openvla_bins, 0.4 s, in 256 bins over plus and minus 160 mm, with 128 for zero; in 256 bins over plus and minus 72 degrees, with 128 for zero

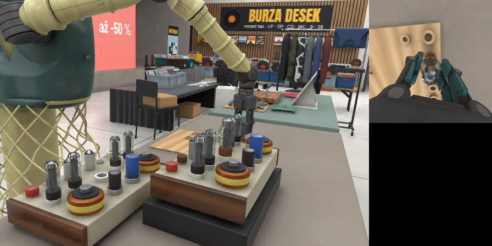R 250 24 1254, -4 97 25, 70 21 -68, 43. Base. Camera 409, 4 -97 -25

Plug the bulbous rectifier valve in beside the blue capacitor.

128 113 125 128 128 128 76 128 128 128
